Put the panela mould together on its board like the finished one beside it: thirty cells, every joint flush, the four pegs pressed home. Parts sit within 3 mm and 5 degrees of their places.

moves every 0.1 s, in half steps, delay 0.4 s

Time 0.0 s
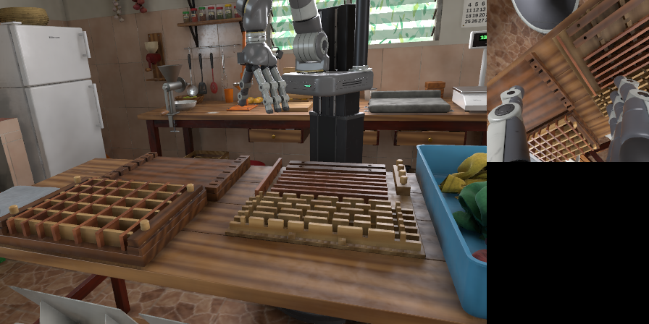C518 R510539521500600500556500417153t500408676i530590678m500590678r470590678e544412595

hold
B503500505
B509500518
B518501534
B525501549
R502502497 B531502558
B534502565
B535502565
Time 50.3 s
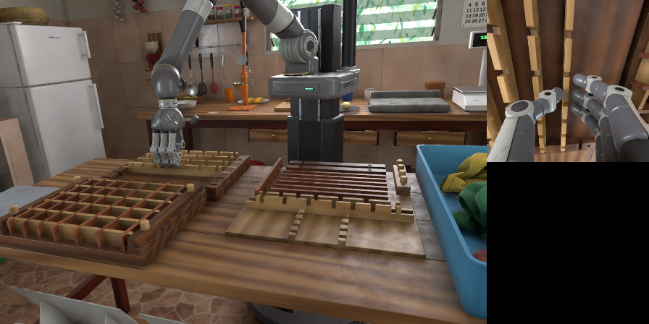C518 R436583532497600491469490406015t500480676i530518678m500518679r470518678e493437562

R598494424503500499500
R598494424504500498500
R597496426
R597498426
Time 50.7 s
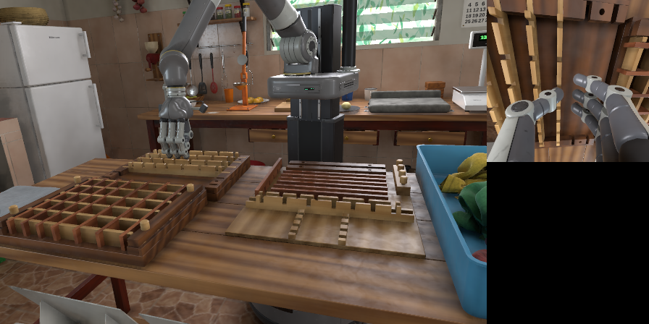C518 R447575523497600492469491406015t500480676i530518678m500518679r470518678e504430559

R599498427503500499500
R599498427
R598498424501500498500
R597500426502500497500
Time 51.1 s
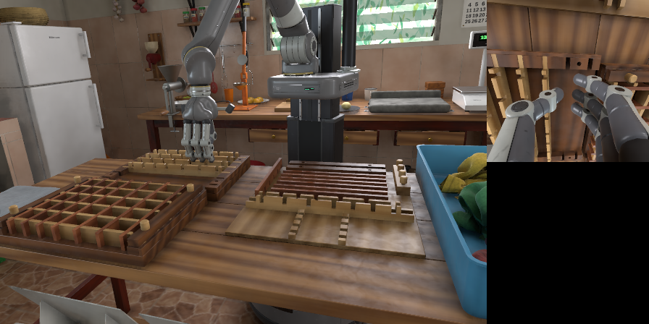C518 R469574507498600494468493405015t500480676i530518678m500518679r470518678e517428551

R597500426e564514464
R599502427503500499500e565518465
R600502425e558520469
R596504427501500498500e555524470
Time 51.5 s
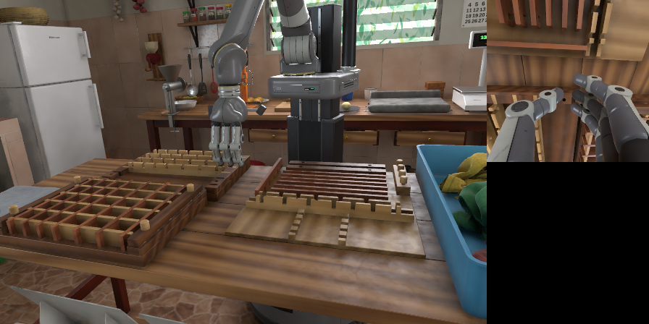C518 R491573490498600495468495405015t500480676i530518678m500518679r470518678e531428544

R597504426501500498500e553528469
R597504426503500499500e552530470
R597504426e552534470
R592512430501500498500e545540470
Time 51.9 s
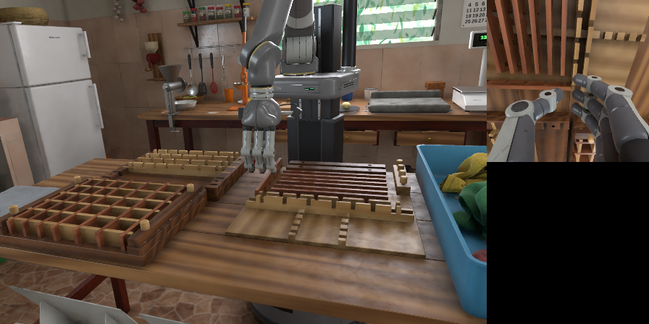C518 R513574474499600497468497405015t500480676i530518678m500518679r470518678e545432536

R583526438e539546468
R559538456
R529544479
R506536495
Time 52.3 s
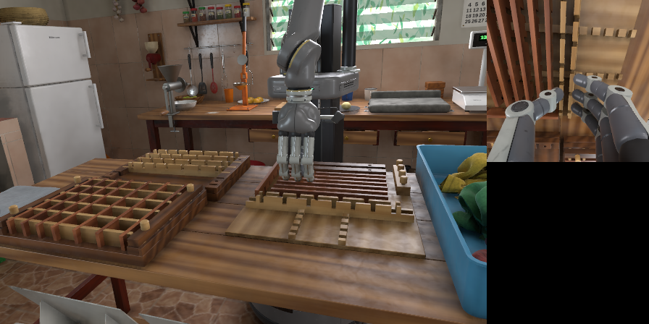C518 R534575458499600500468499405015t500480676i530518678m500518679r470518678e557439529

R498518499
hold
hold
hold
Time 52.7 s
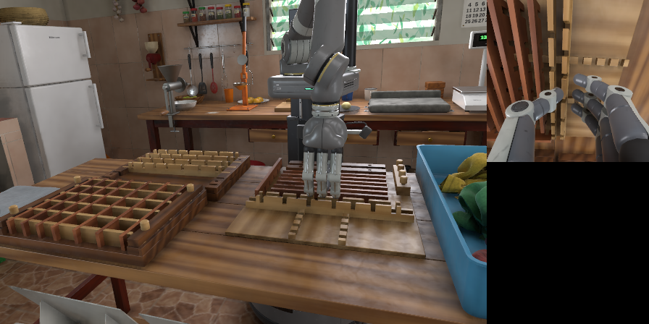C518 R545583450499600500467500405015t500480676i530518678m500518679r470518678e563449523

hold
R501514503
R499526504
R499526502
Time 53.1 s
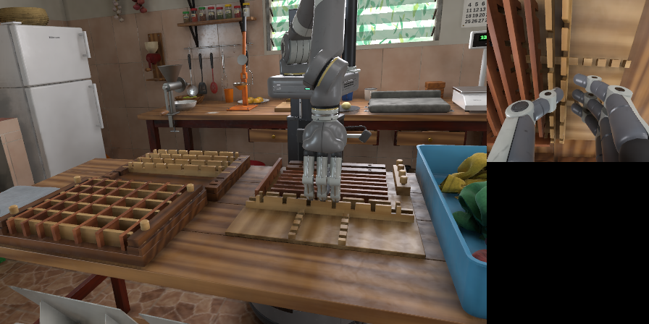C518 R545584450500600500468499405015t500480676i530518678m500518679r470518678e563450522

R498518496
R499514497
R500514500
Rt500499500
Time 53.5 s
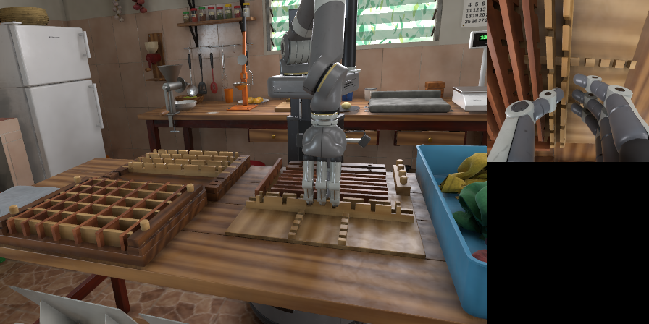C518 R545588450500600500468500405015t500480676i530518678m500518679r470518678e563451521

hold
R500500500
hold
Rt500504500i500496500m500495500r500496500
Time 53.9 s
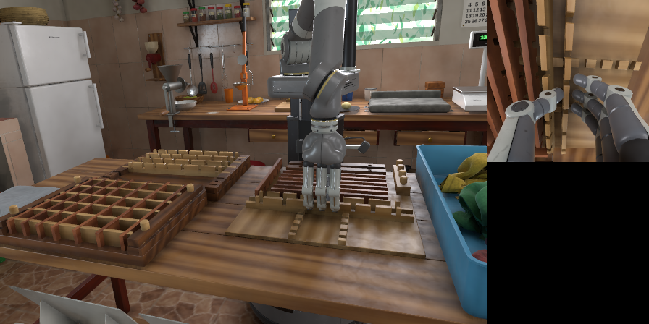C518 R545591450500600500468500405015t500480676i530518678m500518679r470518678e562454520

Rt500505500i500495500m500494500r500495500
Rt500502500i500495500m500494499r500495500
R500500500t500499500i500495500m500494499r500495500
Ri500495500m500499500r500495500
Ri500494500r500494500
R500496500t500505498i500498499m500497499r500498499
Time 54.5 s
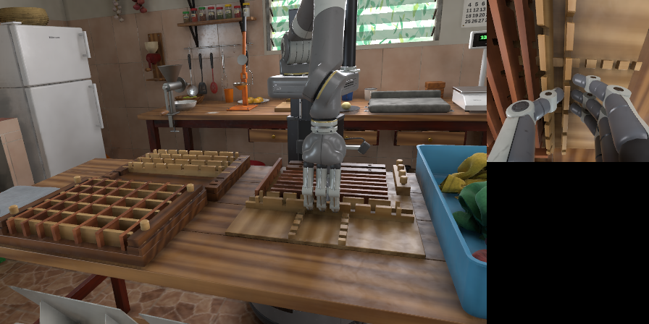C518 R545591450500600500468500405010t500482676i530515678m500515679r470515678e562454520

R500482500t500515494i500495497m500493497r500495497
R500462500t500523490i500491495m500488495r500491495
R500446500t500525489i500489495m500488495r500489495
R498438503t500523489i500488495r500488495
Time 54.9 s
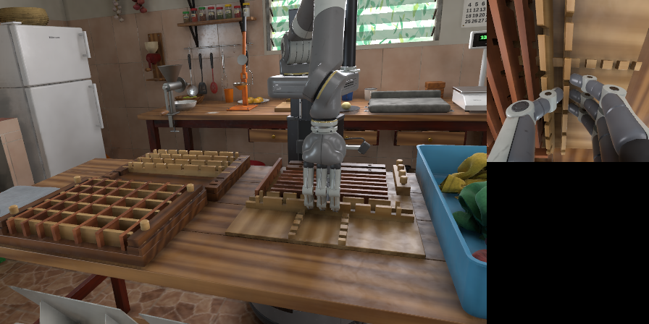C518 R545591450500600499468499405009t500480676i530511679m500512679r470511679e562454520

R487424508500508500500
R473420518500520500500
R445444535500544500500
R420478549499564502500
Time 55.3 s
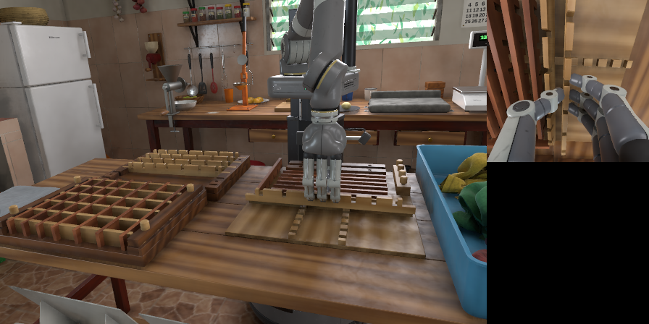C518 R545584450500600499468499405005t500483676i530510678m500510678r470511678e562449522

R408494556496572502500e496480517
R407496558496574502500
R409496559498572503500
R407496558499572504500
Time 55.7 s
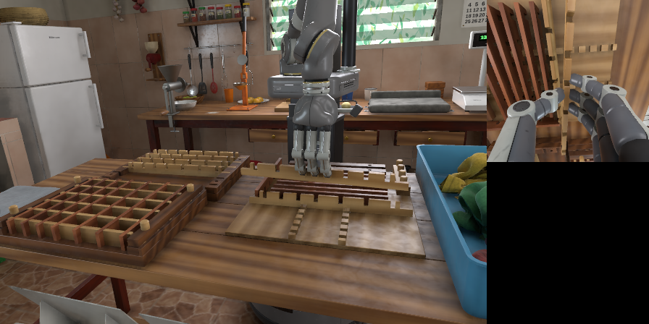C518 R539569454499600498451498413004t500483676i530510678m500510678r470510678e562439530

R407496558499574504500
R409496559499574504500
R408498556501572506500
R408498556501572506500
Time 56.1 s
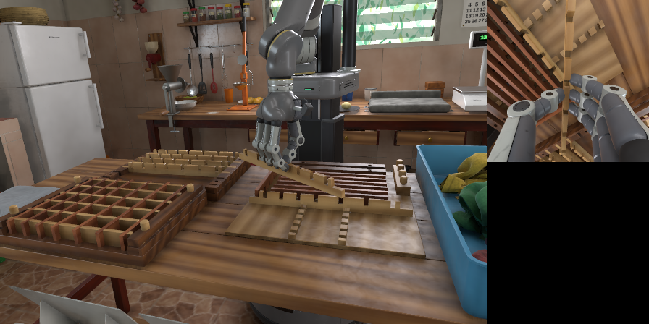C518 R518568466496600497412495452004t500483676i530510678m500510678r470510678e560435533

R407500555501572506500
R407500558503572507500e489532473
R407500558504572505500e484538470
R409502554504572505500
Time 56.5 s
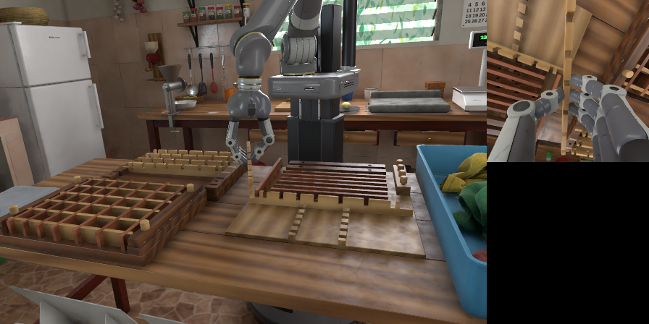C518 R498567479492600500401492507004t500483676i530510678m500510678r470510678e558436532

R405504556504572505500
R405504556504572505500
R405502556505572503500
R405504556505572503500
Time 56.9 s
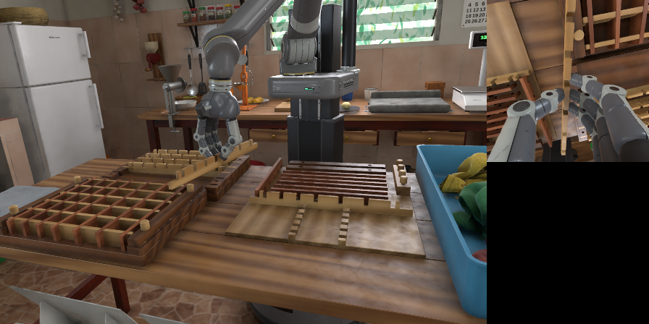C518 R477567492490599506420488559004t500483676i530510678m500510678r470510678e554442527

R405504556503572502500
R407506555503572502500
R414518550504564501500
R429534543503554499500
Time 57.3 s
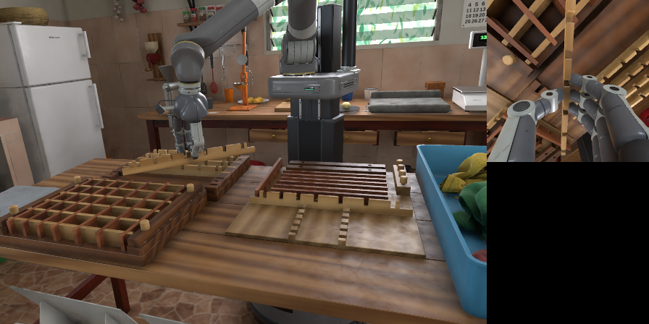C518 R456568504493599514464484592004t500483676i530510678m500510678r470510678e543453521

R457544527502534501500
R485544511
R500526500
hold
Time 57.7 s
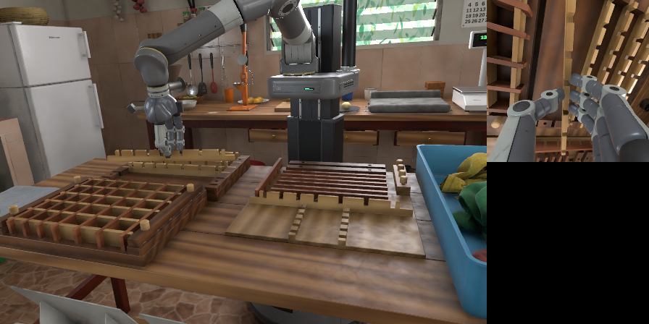C518 R436570516502598520517480597004t500483676i530510678m500510678r470510678e525466519

hold
R500500500500500500500
hold
hold
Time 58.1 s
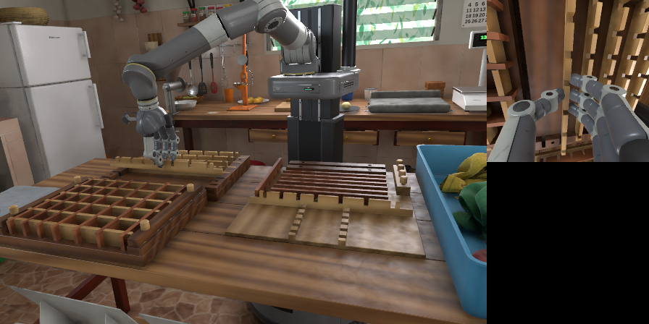C518 R430579519505598520531479593004t500483676i530510678m500510678r470510678e518474519

R502502501503500499500
R502508501506502499500
R500512500507502497500
R499510502507500497500
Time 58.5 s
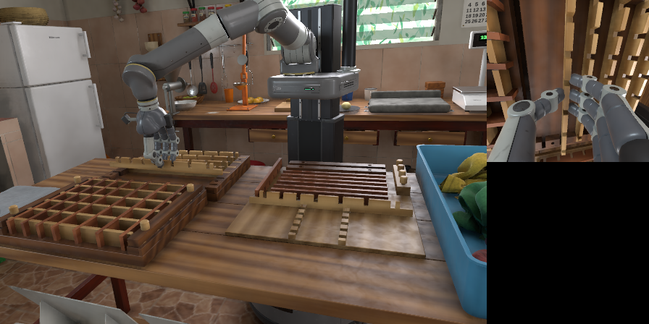C518 R430579519505598520531479593004t500483676i530510678m500510678r470510678e518474519

R501508503
R503508499
R502506497502502501500
R502502494
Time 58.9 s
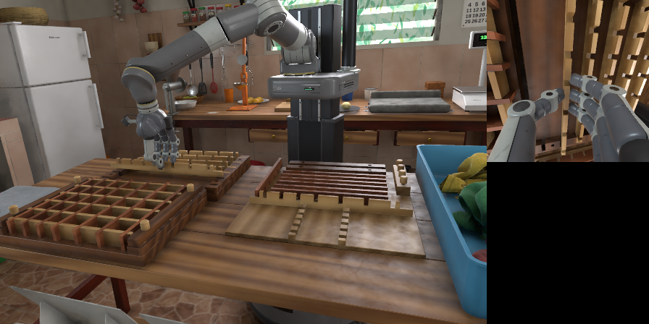C518 R431580520506597523532476592004t500483676i530510678m500510678r470510678e517476518

R505502493500504500500
R508504496
R506506499499502497500
R504506501498500496500
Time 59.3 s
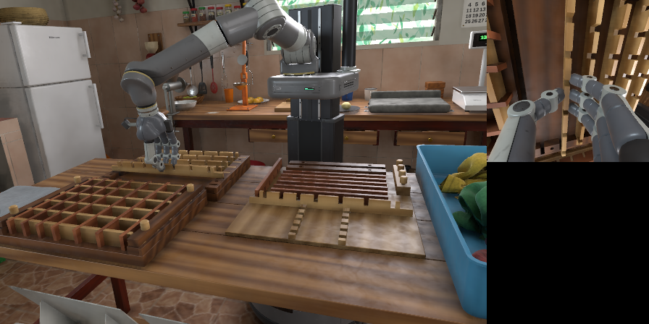C518 R431582520506597525532474591004t500483675i530510678m500510678r470510678e517478518

R504506498499498497500
R502506494498496499500
R501506491
R502508494496498499500t500522490m500487495
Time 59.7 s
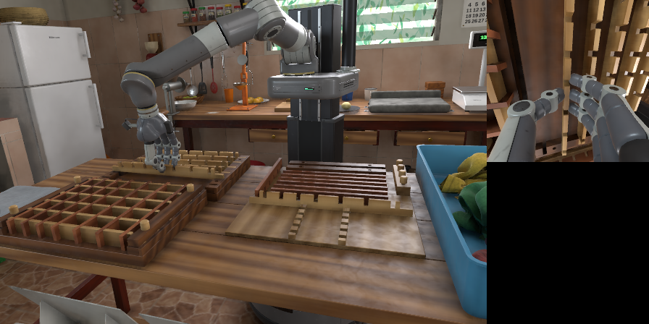C518 R431583519507596525533474590004t500483675i530510678m500510678r470511678e516479518

R503508502488498504500
R504510508481500506500
R504516508481500506500
R505518506485500504500
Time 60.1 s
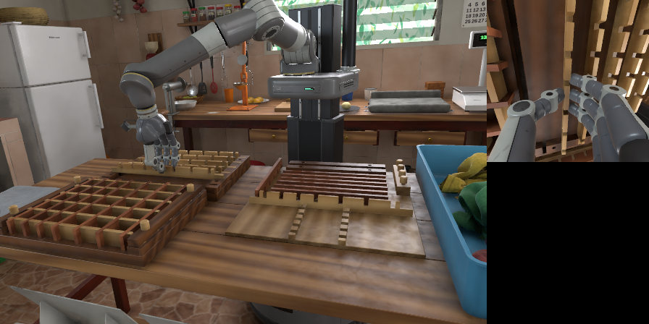C518 R431583518508597524531474591004t500483675i530510678m500510678r470511678e515479518

hold
R504502501497500501500
hold
hold
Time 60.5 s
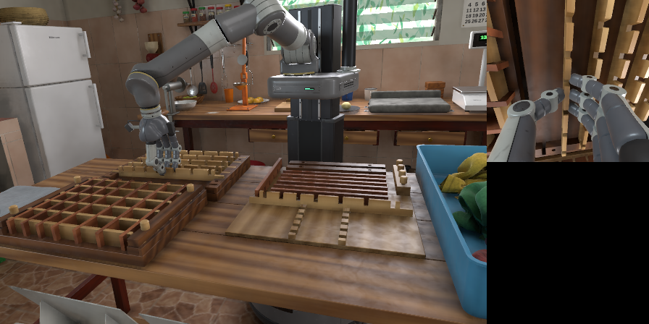C518 R431586519505599514532485594004t500483676i530510678m500510678r470511678e517475519

Rt500511495i500494497m500493497r500494497
Rt500501500i500499500m500499500r500499500
Rt500499500i500502500m500501500r500501500
Rt500498500i500503500m500503500r500503500
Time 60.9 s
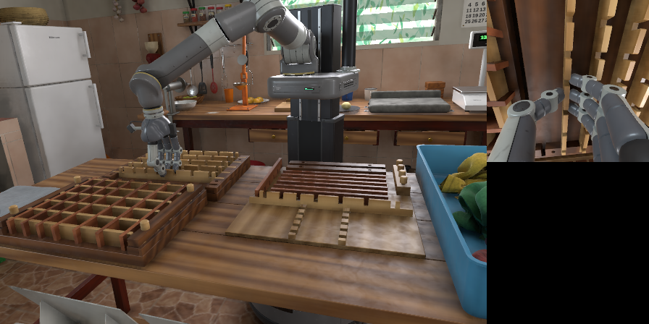C518 R432587520503599510532489594005t500482676i530511678m500510678r470511678e517473519

Rt500497500i500504500m500504500r500504500
hold
Rm500502500
Rt500501500i500503500m500504500r500503500
R500490500i500503500m500503500r500503500
R500472500e507488500
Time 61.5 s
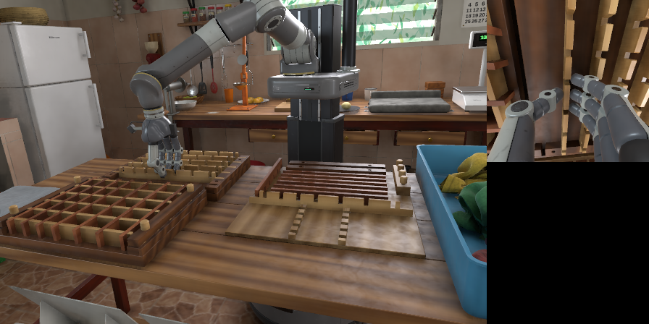C518 R432587520504599510532489594011t500480676i530514678m500514678r470514678e517473519

R504454498e516478501
R515444493
R540452481500500500500
R573470460497500501500
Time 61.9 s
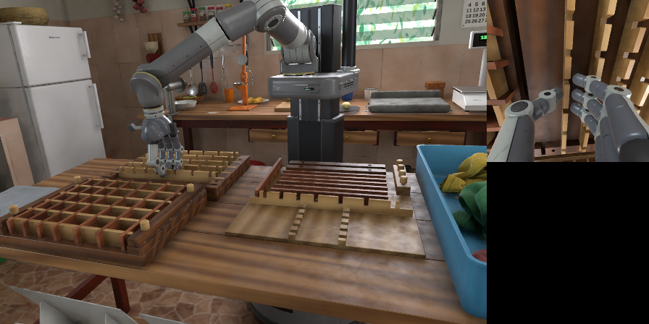C518 R432586520504599510532489594015t500480676i530517678m500517678r470517678e517473519

R597486447
R604494443
R604496443497500501500
R606496444
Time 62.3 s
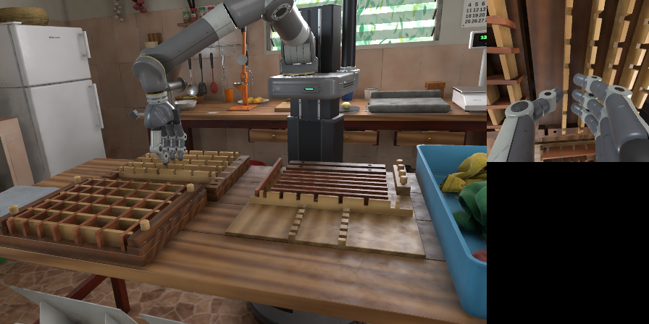C518 R438575517503600509532490594015t500480676i530518678m500518678r470518678e523466519

R606496444498500499500e590490499
R603498445498500499500e589496501
R603498445497500501500
R603498445
